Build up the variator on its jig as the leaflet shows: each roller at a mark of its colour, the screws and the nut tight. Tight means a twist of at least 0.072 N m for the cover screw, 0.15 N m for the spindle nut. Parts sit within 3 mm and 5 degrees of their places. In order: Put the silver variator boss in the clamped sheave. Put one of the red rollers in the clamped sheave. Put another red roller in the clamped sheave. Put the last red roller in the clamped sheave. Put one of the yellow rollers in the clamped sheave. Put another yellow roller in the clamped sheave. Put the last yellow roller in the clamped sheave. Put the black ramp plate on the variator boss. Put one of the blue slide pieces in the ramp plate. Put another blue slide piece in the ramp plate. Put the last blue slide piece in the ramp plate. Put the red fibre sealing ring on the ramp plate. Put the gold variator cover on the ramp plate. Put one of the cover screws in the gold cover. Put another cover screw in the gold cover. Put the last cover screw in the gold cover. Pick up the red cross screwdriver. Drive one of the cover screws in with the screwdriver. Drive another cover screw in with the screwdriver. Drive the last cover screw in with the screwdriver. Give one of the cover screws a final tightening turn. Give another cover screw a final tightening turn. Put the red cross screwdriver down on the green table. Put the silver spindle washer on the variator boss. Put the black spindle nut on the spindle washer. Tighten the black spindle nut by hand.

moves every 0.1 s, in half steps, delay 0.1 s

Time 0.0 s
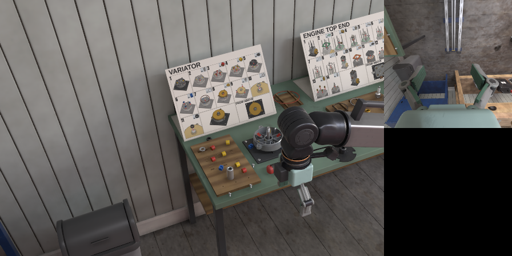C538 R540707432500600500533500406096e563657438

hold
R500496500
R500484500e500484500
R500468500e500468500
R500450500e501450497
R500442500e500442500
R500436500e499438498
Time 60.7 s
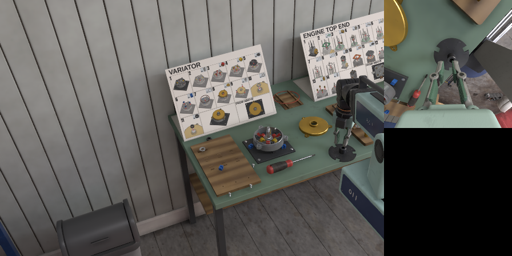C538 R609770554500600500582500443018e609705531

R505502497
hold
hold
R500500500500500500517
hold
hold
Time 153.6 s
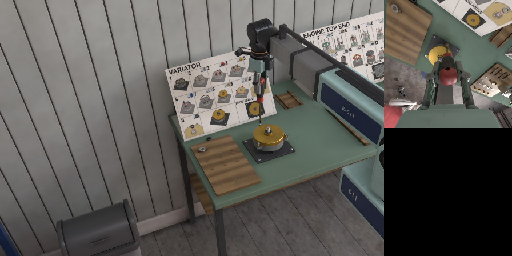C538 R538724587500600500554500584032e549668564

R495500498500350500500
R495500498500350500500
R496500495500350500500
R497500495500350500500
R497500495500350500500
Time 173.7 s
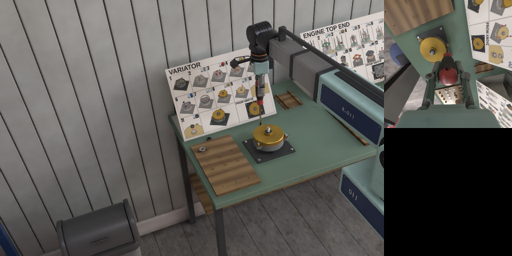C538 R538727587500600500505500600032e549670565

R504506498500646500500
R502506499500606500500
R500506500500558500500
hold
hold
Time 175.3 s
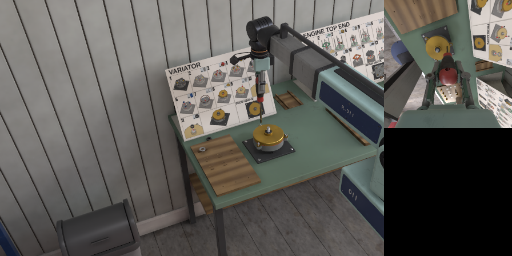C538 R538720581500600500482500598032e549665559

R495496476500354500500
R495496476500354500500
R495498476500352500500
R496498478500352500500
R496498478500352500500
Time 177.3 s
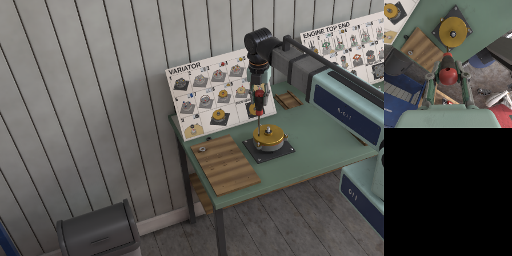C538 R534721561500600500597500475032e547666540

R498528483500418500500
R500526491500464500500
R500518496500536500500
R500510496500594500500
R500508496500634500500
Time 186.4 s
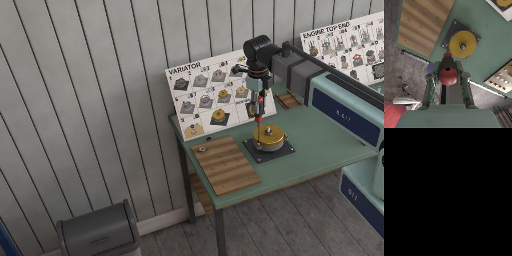C538 R533725558500600500559500581031e547669537

R496500502500352500500
R496500500501350502500
R496500500501350502500
R496500497500350500500
R496500497500350500500
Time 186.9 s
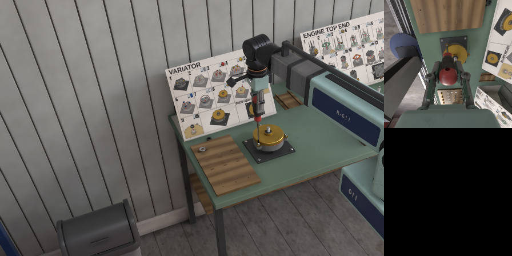C538 R532725559500600500461500592031e546669537

R496500497500348500500
R498500496500348500500
R498500496500348500500
R500500496500350500500
R500500496500350500500
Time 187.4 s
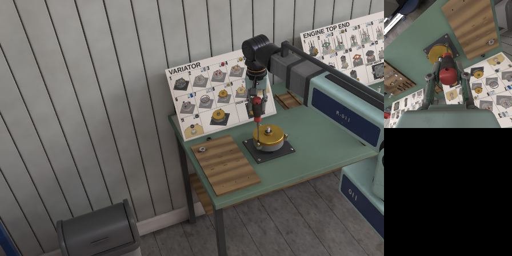C538 R532725558500600500400500507032e545669537

R502500495500350500500
R503500496500350500500
R503500496500350500500
R504500498500348500500
R504500498500348500500
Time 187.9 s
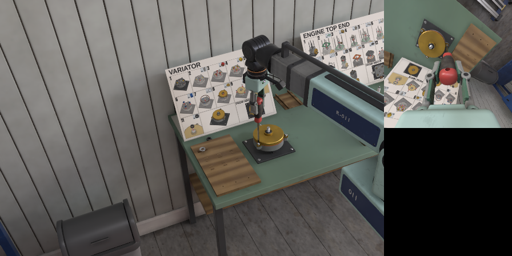C538 R532725557500600500447500415032e546669536

R504500500500348500500
R504500500500350500500
R504500500501350502500
R503502501501358502500
R503508501501398502500
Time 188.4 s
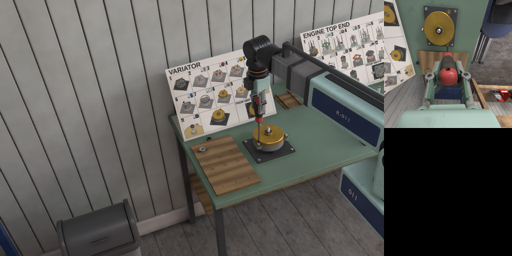C538 R533725557500600500552500415032e546669536

R501516502500452500500
R500514500500530500500
R497508499500592500500
R496506497500634500500
R495506498500650500500
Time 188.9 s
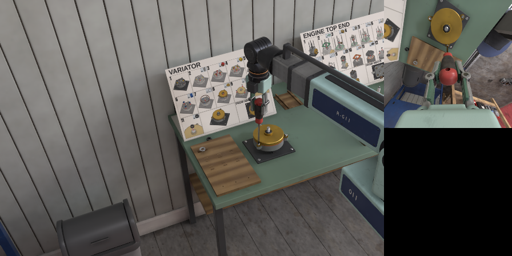C538 R533726557500600500563500422032e547670536

R496506500500654500500
R495506503500654500500
R495506503498654501500
R495506503500654500500
R497506504500654500500
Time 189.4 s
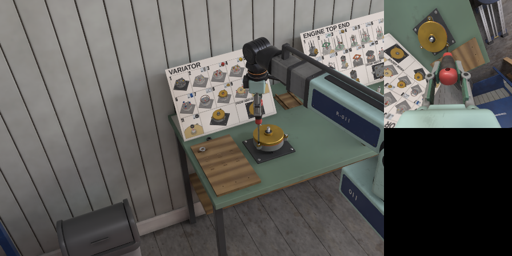C538 R532726557500600500470500405031e546670536

R497506504500654500500
R500506504500656500500
R500506504500656500500
R500506504500656500500
R502506504500654500500
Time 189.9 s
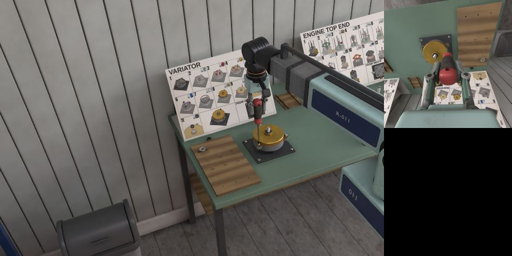C538 R532726558500600500401500485031e545670537

R502506504500654500500
R504506503500654500500
R504506503500654500500
R504506503500654500500
R503506501500654500500
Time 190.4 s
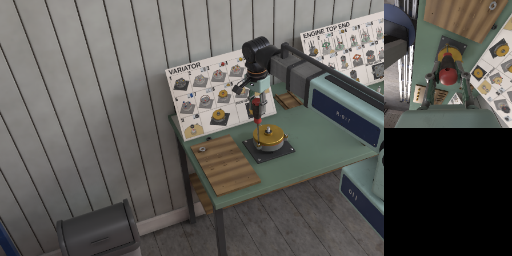C538 R532726558500600500442500582031e546670538

R504506500500656500500
R504506498500656500500
R504506498500648500500
R502506499500606500500
hold
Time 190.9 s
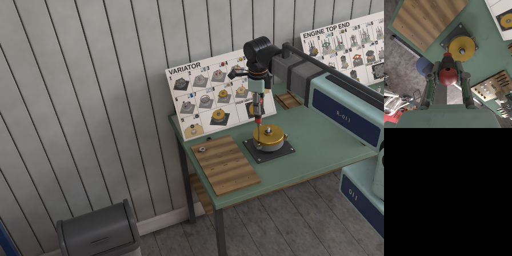C538 R533727558500600500547500588031e546670537

hold
hold
hold
R500494500500496500500
R500486500500482500500
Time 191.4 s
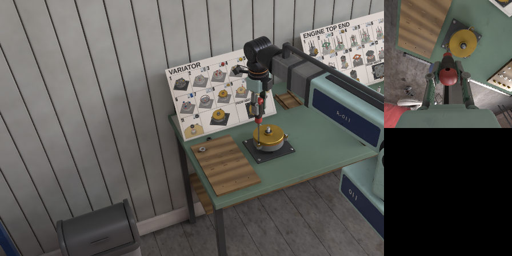C538 R533727558500600500567500574031e547670537

R498484501500442500500
R498490501500398500500
R496496502500366500500
R496500502500354500500
R496500500501350502500
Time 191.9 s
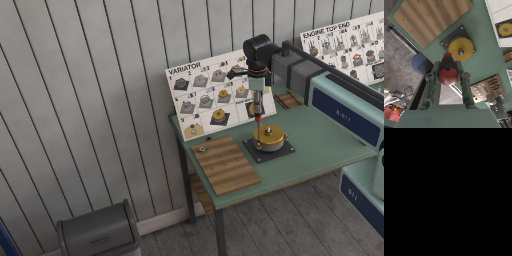C538 R533725559500600500504500600031e546669538

R496500500501350502500
R496500500500348500500
R496500497500348500500
R496500497500348500500
R498500496500350500500
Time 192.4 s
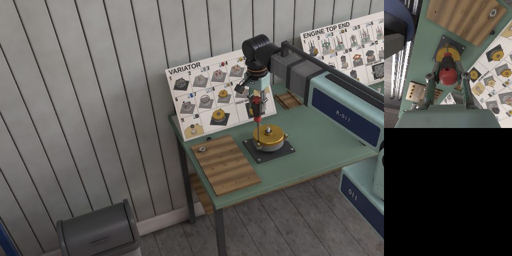C538 R532725558500600500419500558031e546669537

R498500496500350500500
R498500496500350500500
R500500496500350500500
R500500496500350500500
R503500496500350500500
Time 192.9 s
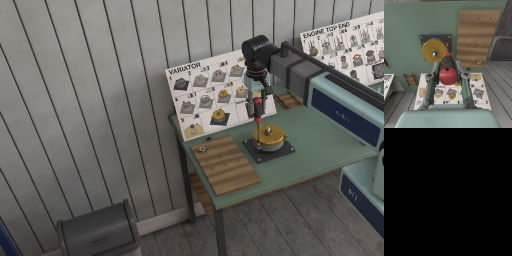C538 R532725558500600500411500455031e545669537

R503500496500348500500
R504500498500348500500
R504500498500348500500
R504500500500350500500
R504500500500350500500
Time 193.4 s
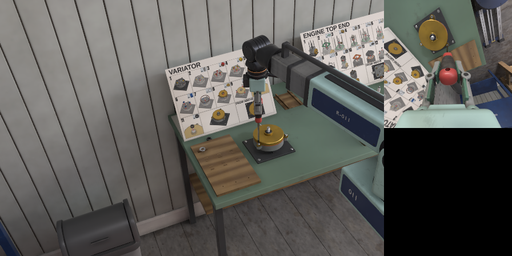C538 R532725557500600500500500400031e546669536

R504500500500350500500
R504502500501358502500
R503508501501398502500
R500516500500452500500
R497514499500530500500
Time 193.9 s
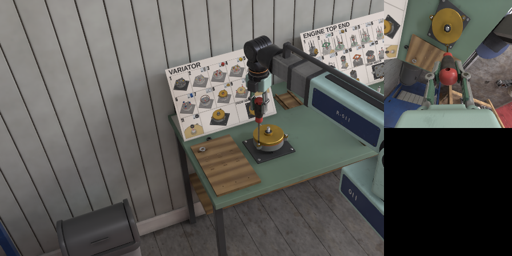C538 R533726557500600500582500442031e547669536

R497510499500592500500
R497506499500634500500
R496506500500650500500
R496506500500654500500
R496506500500654500500
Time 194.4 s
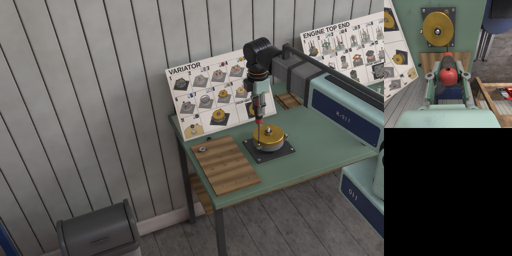C538 R533727557500600500524500403031e546670536

R496506502500654500500
R497506504500654500500
R497506504498654501500
R498506505500654500500
R498506505500656500500
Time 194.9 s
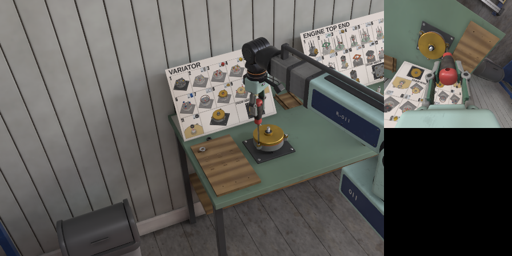C538 R532727557500600500424500435031e545670536

R500506504500656500500
R500506504500656500500
R502506504500654500500
R502506504500654500500
R504506503500654500500
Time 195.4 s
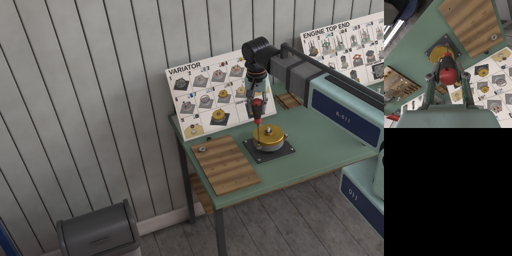C538 R532727558500600500408500539031e545670537

R504506503500654500500
R505506502500654500500
R504506500500656500500
R504506498500656500500
R504506498500656500500
